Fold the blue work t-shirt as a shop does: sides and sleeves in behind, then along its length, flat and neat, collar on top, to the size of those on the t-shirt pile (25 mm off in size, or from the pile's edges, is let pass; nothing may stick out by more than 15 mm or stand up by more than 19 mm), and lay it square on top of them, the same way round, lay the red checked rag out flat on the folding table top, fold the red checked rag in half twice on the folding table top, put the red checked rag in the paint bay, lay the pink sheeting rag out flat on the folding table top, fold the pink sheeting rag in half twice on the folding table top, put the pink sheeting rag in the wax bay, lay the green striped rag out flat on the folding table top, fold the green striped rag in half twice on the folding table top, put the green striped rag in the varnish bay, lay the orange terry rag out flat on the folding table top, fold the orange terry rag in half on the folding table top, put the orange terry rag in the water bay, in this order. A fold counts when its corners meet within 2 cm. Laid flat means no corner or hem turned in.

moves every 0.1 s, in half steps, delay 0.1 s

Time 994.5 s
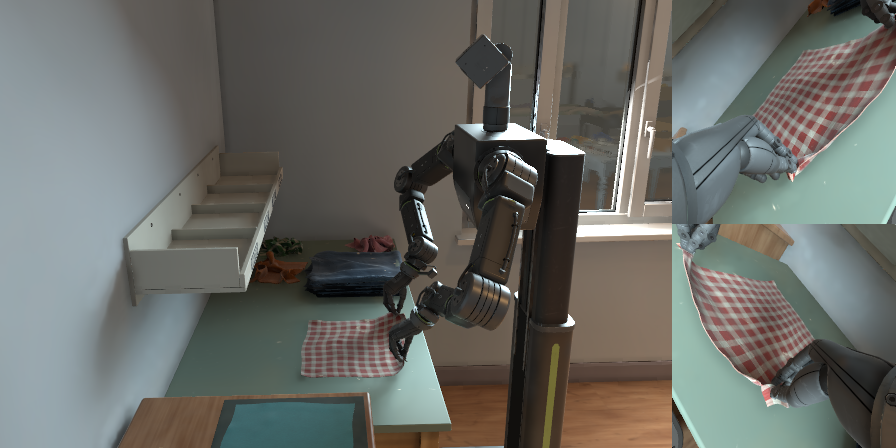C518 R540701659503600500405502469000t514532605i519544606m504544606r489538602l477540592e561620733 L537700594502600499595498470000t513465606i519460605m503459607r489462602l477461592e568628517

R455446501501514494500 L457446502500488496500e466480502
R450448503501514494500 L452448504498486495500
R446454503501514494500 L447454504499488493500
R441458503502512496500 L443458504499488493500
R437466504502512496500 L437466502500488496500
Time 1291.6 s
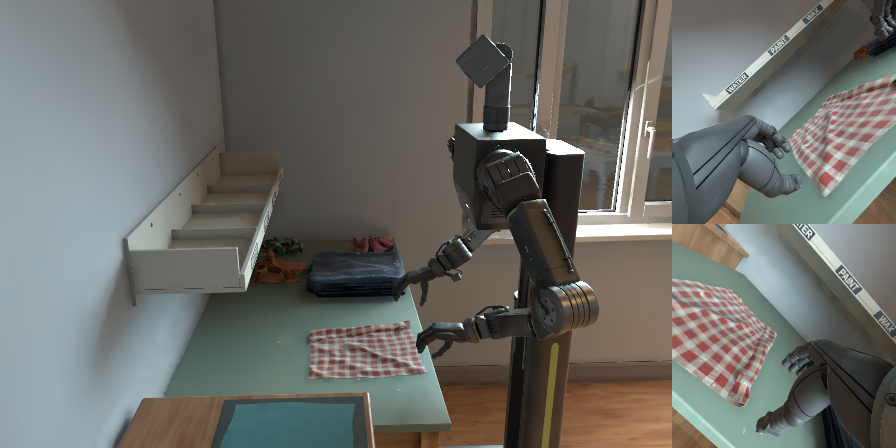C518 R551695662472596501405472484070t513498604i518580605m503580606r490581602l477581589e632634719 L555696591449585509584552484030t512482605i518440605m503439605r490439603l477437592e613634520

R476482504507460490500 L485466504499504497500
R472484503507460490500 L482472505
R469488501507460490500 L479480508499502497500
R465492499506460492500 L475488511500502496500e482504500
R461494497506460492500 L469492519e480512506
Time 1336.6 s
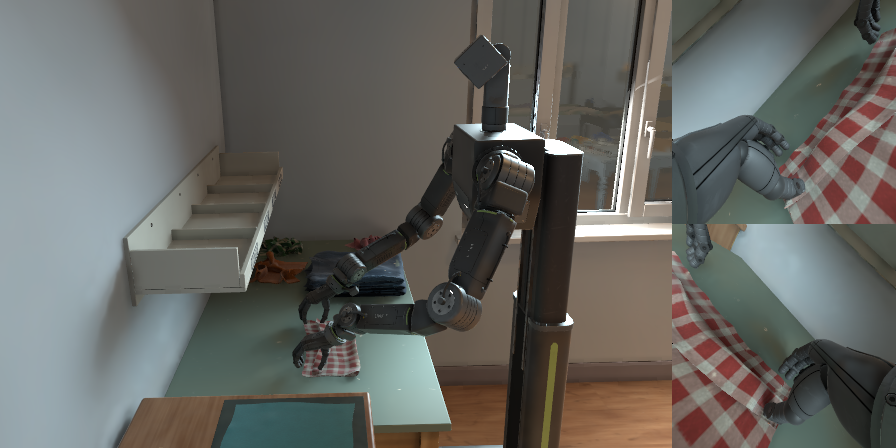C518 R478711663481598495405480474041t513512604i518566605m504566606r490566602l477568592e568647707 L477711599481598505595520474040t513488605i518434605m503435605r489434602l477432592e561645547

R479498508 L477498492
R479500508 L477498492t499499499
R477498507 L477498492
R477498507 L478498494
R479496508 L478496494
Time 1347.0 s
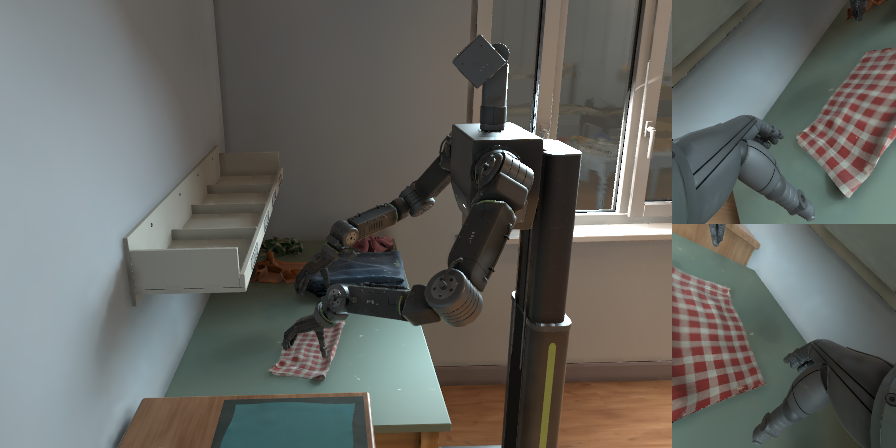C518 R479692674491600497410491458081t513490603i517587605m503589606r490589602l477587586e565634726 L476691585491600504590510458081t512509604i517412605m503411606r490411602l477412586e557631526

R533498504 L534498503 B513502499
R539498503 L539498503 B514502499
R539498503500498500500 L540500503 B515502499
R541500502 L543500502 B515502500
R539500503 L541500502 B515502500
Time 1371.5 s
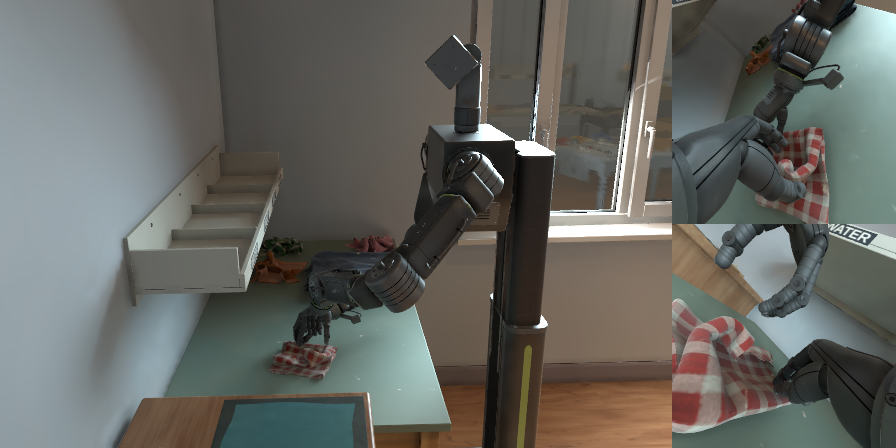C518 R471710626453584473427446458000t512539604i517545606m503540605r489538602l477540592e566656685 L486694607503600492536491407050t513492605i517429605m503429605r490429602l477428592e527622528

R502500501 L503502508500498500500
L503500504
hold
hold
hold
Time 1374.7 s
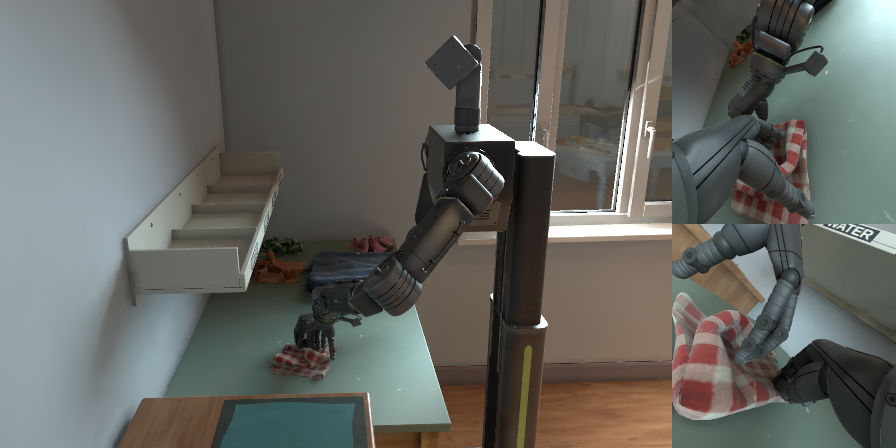C518 R471713627453584473427445458000t513539604i517545606m504539605r489538602l477540592e566657682 L489707606505599485534484407081t512508604i517413605m503412605r490412602l477414587e528627534

R501504498 L506510472
L506506472
L504502473
L504500473
L504500473
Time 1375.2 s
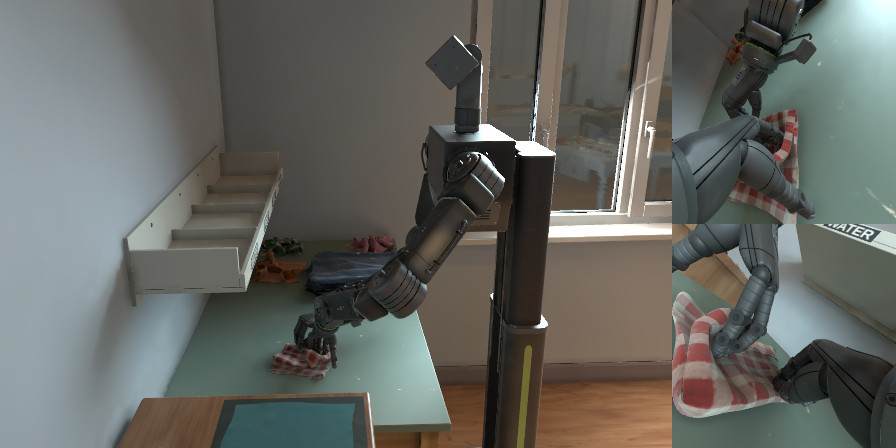C518 R471713627453584473428445458000t513539604i517545606m504539605r489538602l477540592e566657682 L490709601505599485534485407081t512508604i517413605m503412605r490412602l477414587e530626530

L504500473
L505500476
L505498476
L505498476
L503498475
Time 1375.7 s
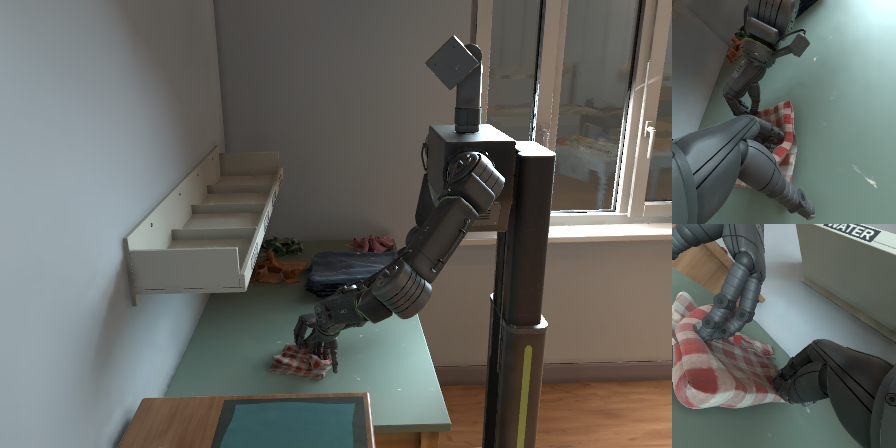C518 R471713627453584473428445458000t513539604i517545606m504539605r490538602l477540592e566657682 L490709596505599485534485407081t512508604i517413605m503412605r490412602l477414587e531625526

L504500473
L503500475
L505500476
L503500475
L506500474
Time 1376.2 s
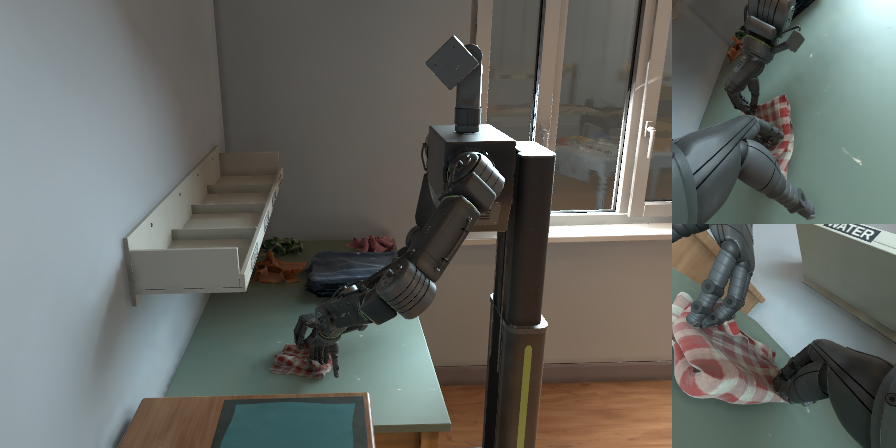C518 R471713627453584473427445458000t513539604i517545606m504539605r490538602l477540592e566657682 L491709590505599485534485407081t512508604i517413604m503412605r490412602l477414587e533623523

L506500474
R502504501 L506500474
L505498476
L505498476
L506498474e501486487
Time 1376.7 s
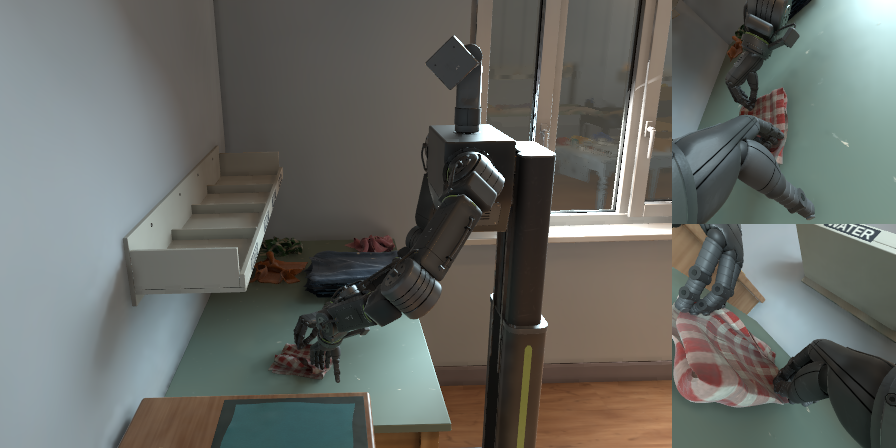C518 R471713627453584473428445458000t513539604i517545606m504539605r489538602l477540592e566657682 L492709585505599485534485407081t512508604i517413605m503412605r490412602l477414587e535622520

L505500476
L503498475
L503500475
L503500475
L503500475
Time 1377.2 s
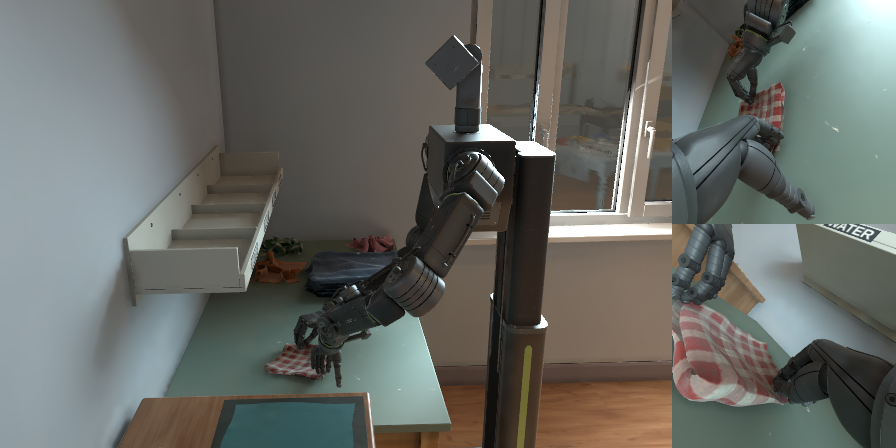C518 R471713627453584473428445458000t513539604i517545606m504539605r489538602l477540592e566657681 L493709579505599485534485407081t512508604i517413605m503412605r490412602l477414587e536619517

L505492476
L505480480
L504464486
L503452495
L501454498
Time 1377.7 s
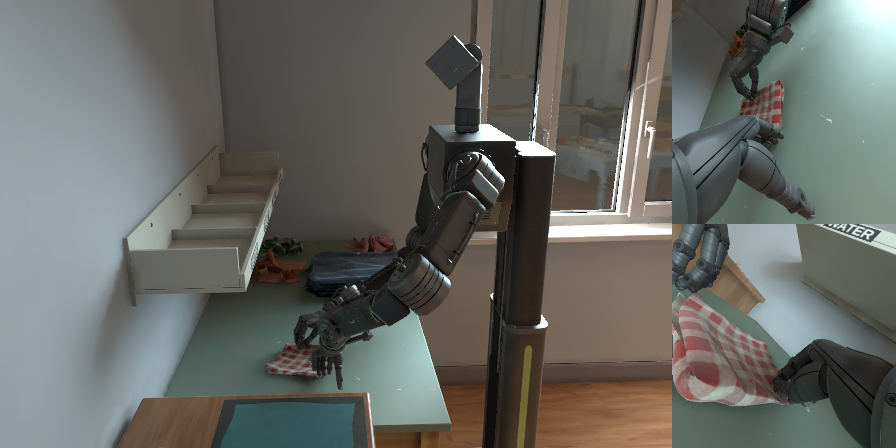C518 R471713627452584473428445458000t513539604i517545606m504539605r489538602l477540592e566657681 L493706575504599485534485407081t512508604i517413605m503412605r490412602l477414587e538616514

L502468501
hold
hold
hold
hold
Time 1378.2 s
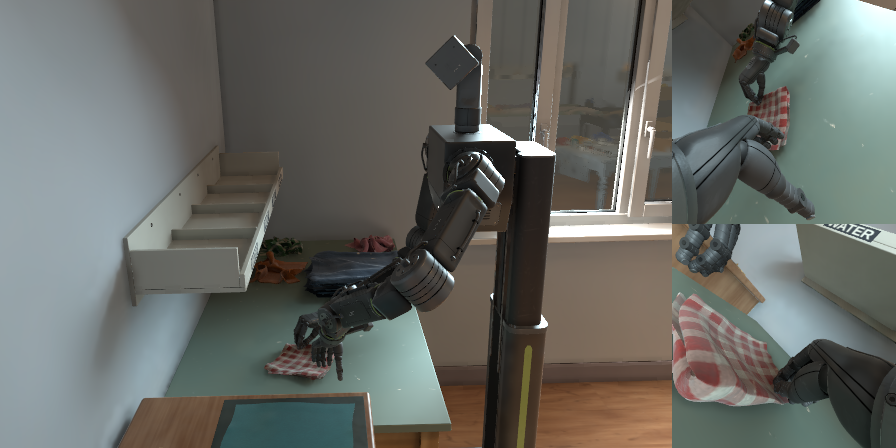C518 R471713627453584473428445458000t513539604i517545606m504539605r489538602l477540592e566657681 L493701575505599485534485407081t512508604i517413605m503412605r490412602l477414587e539614512

R500500500t501508496i500494497m500499499r500503501l499502500 L499494502500498500500t500494501i500507501m500505500r500504500l500503502
R501492498t500497499i500502499m499508501r500507500l497511501 L496488503500492500500
R501482498t500483501i500509499m500514501r498519501l498520501 L495478506502484501500m500505500r500504500
R500470500t500479501i500513500m500516501r500519501l500520500 L493470510503476504500t500499500i500501500m501500500r500504500l500503501
R501460503500498500500i500513500m500511499r501513500l502512499 L489468515503470504500t500494501i500503501m500501500l500502501
R503454504m500509500r501508499l502506499 L484468521505464504500t500501500i501500500
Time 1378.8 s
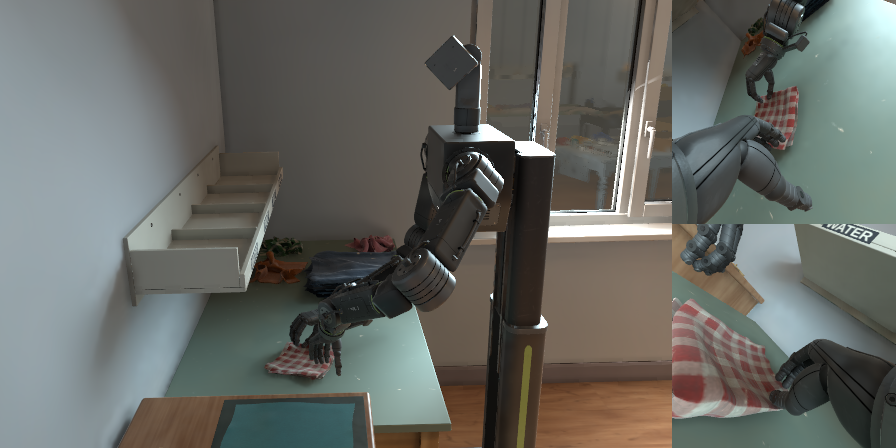C518 R471709626453584473427446458022t513521604i518557605m503555605r489557603l476560592e565656686 L492696576505599487545486412071t513502605i517420606m504417605r490418602l477418589e540613511

R504452515504496497500 L478472527505462504500t500495501i500503500m500502500
R507452528506494492500 L475478535504460506500t500492501i500504500m500503500
R512454541509492486500 L471482537504462506500t500488501i500506501m500504500
R516460551510490483500 L471486537504462506500t500504499i500497500m500501500
R518464557510488483500 L472488540505464504500
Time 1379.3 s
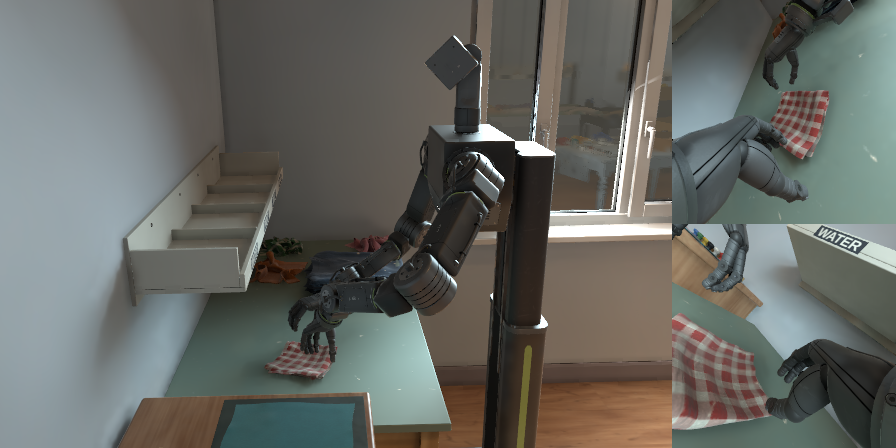C518 R472699632459588475426452453030t513518604i518561605m503560605r489561602l477562592e557649705 L486692582505599491567490427058t513493606i518424606m503421605r490419602l477418589e540617513

R518468561510488483500 L473492543505466504500i500495499
R520468562510488483500 L473494543504464506500t500504499m500499500
R520468560510488483500 L471496544504462506500
R520468560509490485500 L474500545504462506500
R521468558509492486500 L476502546504462506500
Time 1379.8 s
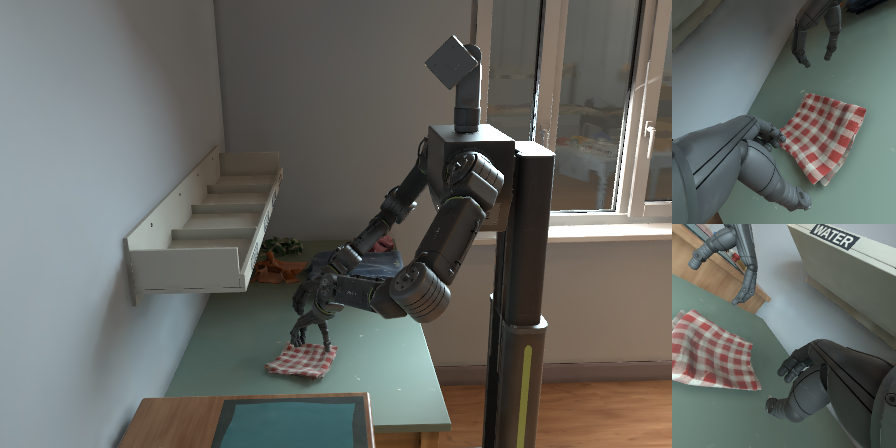C518 R476693645472594480425465443030t513518604i518561605m503560605r489561602l477562592e548635722 L479691592504600496586495449070t512502605i518419605m504419605r490419602l477418589e539625520

R521470558508492488500 L478506547504460506500e489540552
R521472558507492490500 L478506547504460506500e488540554
R520474556505492489500 L482510544505464504500
R517478550504494491500 L485510537503468504500
R513484539 L488508530503476504500
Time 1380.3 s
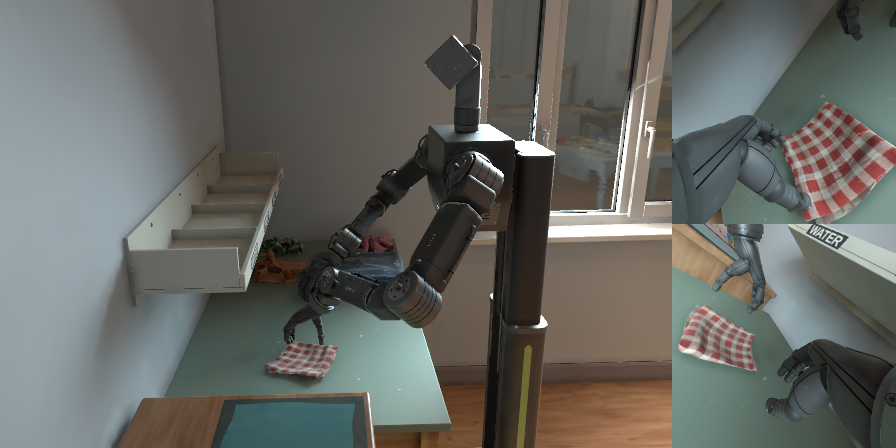C518 R480688657479596483426473438030t513518604i518561605m503560605r489561602l477562592e547622733 L475693601502600499596498473070t512502605i518419605m504419605r490419602l477418589e537633531

R510490527502498496500 L493506521501482503500
R507494514 L497504512501490503500
hold
L500500500
hold
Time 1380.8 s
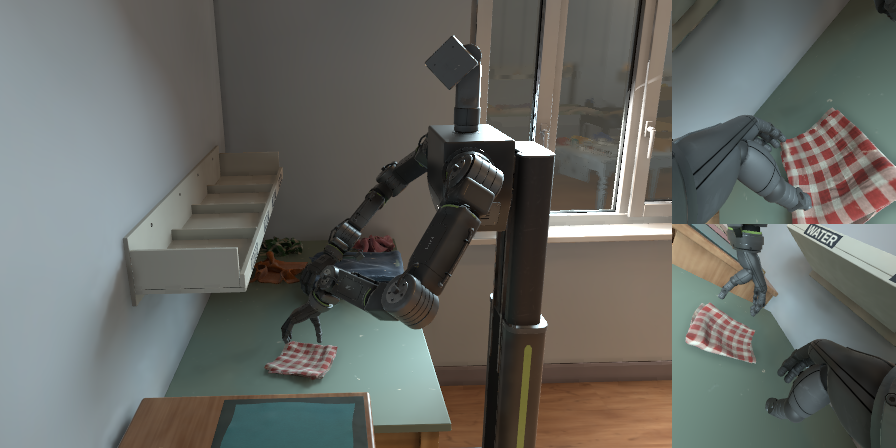C518 R481687660481597483426474438030t513518604i518561605m503560605r489561602l477562592e547619736 L474694603501600500598499479070t512502605i518419605m504419605r490419602l477418589e537636535

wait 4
R502500496
hold
hold
hold
L499498493500504500500t500498500i500502500m500503500r500502500l500502501
L495498487501508503500t500492500i500508500m500508500r500508500l500506503
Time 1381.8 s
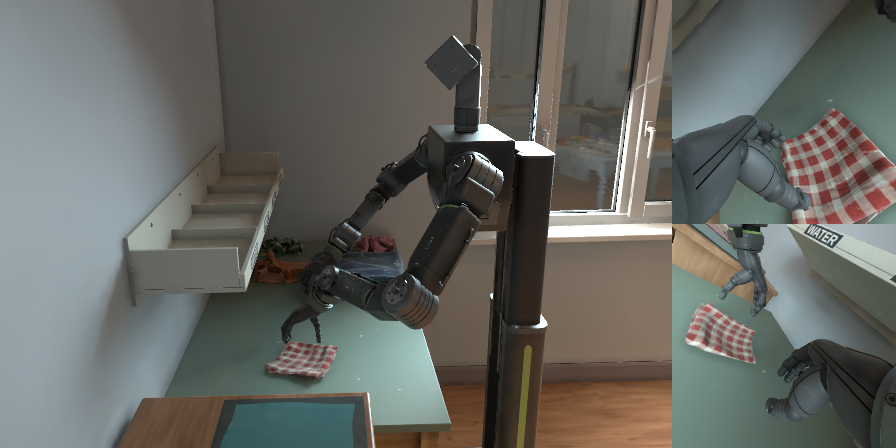C518 R481687659481597483426474438030t513518604i518561605m503560605r489561602l477562592e547619736 L474694603501600500598499478069t512502605i518420605m504420605r490419602l477419589e537636535

L491498476501514503500t500489500i500512500m500512500r500512500l500510503
R503498499 L487498465502520505500t500489500i500511500m500512500r500512500l500511502
L481498456502526505500t500499500i500501500m500501500r500506500l500506500
L477498450503532508500t500494500i500503500m500501500r500504500l500504500
L472498447503536508500t500498500i500503500m500502500
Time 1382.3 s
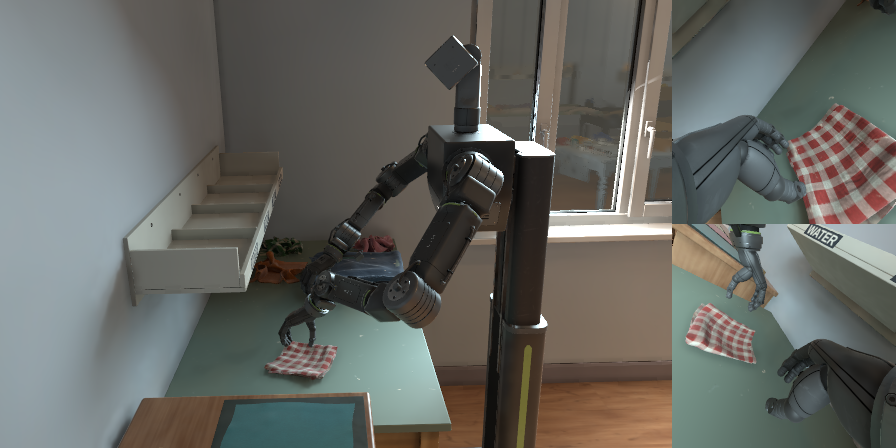C518 R481687659481597483426474438030t513518604i518561605m503560605r489561602l477562592e547619736 L470694595497600501592503461047t513490605i518431606m504430605r490433602l477431592e537631528

L470496446503536508500t500497500
L469496448506538507500t500499500i500501500m500501500
L467498452506538507500t500492499i500504499m500502499
L468502454506538505500t500499500i500501500m500501500
L471506458506536505500t500494500i500504500m500503500
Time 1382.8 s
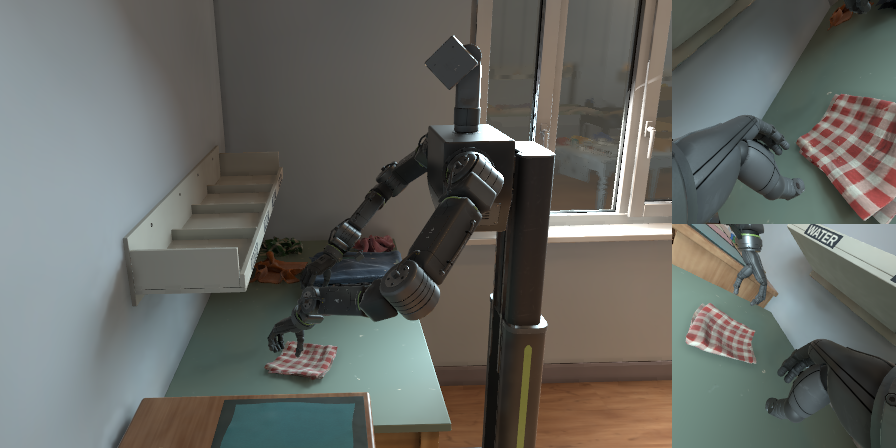C518 R481687659481597483426474438030t513518604i518561605m503560605r489561602l477562592e547619736 L463694586493600506578509438038t513485604i518436605m504434605r490434602l477432592e533621521

L474508461506532505500t500502500i500499500m500500501
L473510463506528507500t500502500
L472510465506526507500m500499500
L473510468504524506500
L479510475506524505500i500499500
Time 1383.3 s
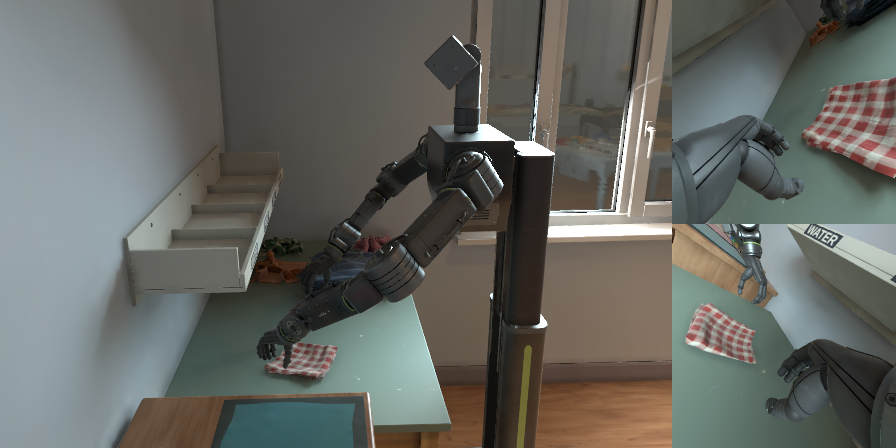C518 R481687659481597483426475438030t513518604i518561605m503560605r489561602l477562592e547619736 L457696579491599510565513425040t512487605i518435605m504434606r490434602l477432592e527615522

L486508482506520505500
L491506487505516504500
hold
L499502497
hold
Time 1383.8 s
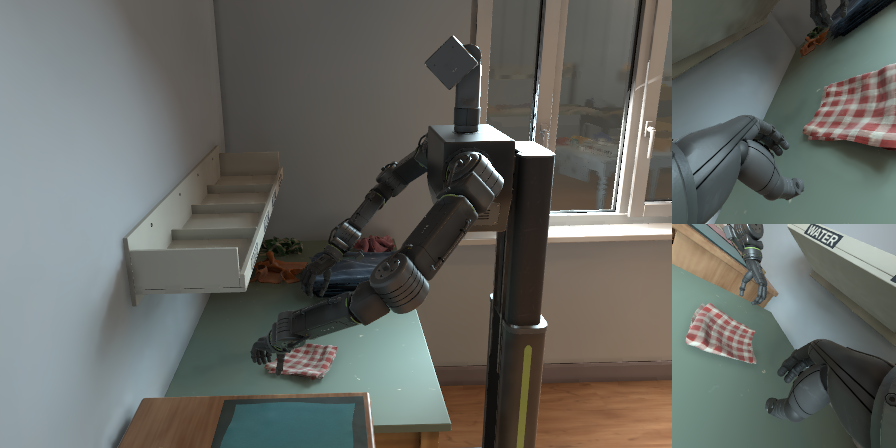C518 R481687659481597483426475438030t513518604i518561605m503560605r489561602l477562592e547619736 L455698577490599514556517419040t512487605i518434605m504434605r490434602l477432592e530621525

hold
hold
R501502494t500504500i500497500m500496500r500496500l500497500 L504498506498502499500t500504500i500496500m500496500r500497500l500496500
R499506488498502504500t500505500i500496500m500495500r500495500l500495500 L506496511496504498500t500509500i500491500m500491500r500491500l500491499
R495510478497504507500m500495499e501526483 L510494522491506496500t500510500i500491500m500491500r500491500e477478507
R493514468493506510500t500504500i500496500m500494499r500495500l500495500 L512492530488508492500t500507500e469472510
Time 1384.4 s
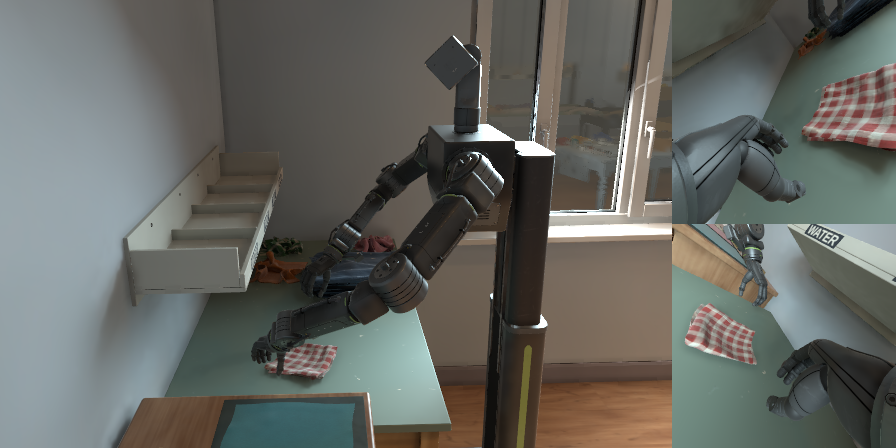C518 R480688657478596483426472439021t513522604i518557605m503555605r489556602l477558592e547621734 L456697579492599511555514417057t512495605i518426605m504426606r490426602l477424591e528620525

R487518457492508512500t500503500i500496500m500495500r500495500l500495500 L516492541486512491500l500498499e464468516
R485524447491510514500t499503500r500495500l500495500 L518492546485514491500l500499500
R481528442491510515500t499503500i500496500m500496500r500495500l500494500 L519492549485514491500
R481528442491510515500t500503500i500496500m500495500r500495500l500494500 L518494546485512491500
R479528442491510515500t500504500m500495500r500495500l500494500 L516496545486510491500
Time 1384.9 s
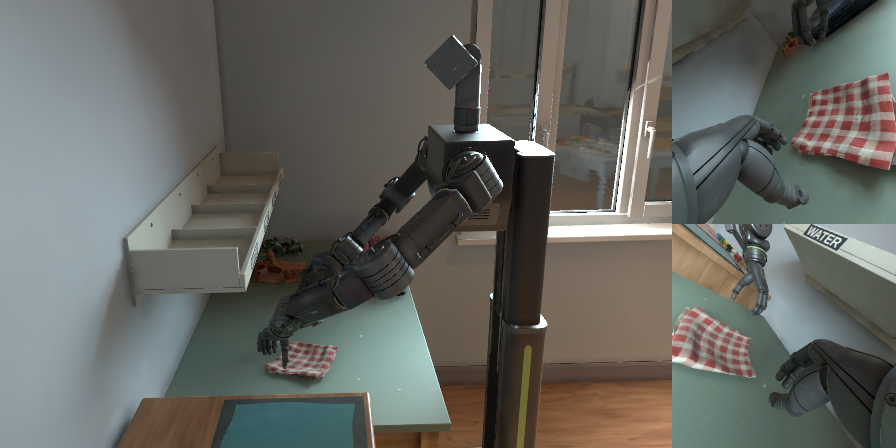C518 R476693646469592478425462446011t513527604i518551605m503548605r489549602l477549592e550634725 L459696588499600501548501412060t512497605i518425605m504425605r490424602l476422591e521614529

R474528442491510515500t500504500i500496500m500495500r500495500l500494500 L515498543487508494500
R472530443491510515500t500504500i500496500m500495500r500495500l500495500 L514500542489506495500
R472530443491510514500t500504500i500496500m500496500r500496500 L513502539489506495500
R473530445491510514500t500504500i500496500m500497500 L511502538491504496500
R474532448493508514500t500504500i500496500 L511504538491504496500
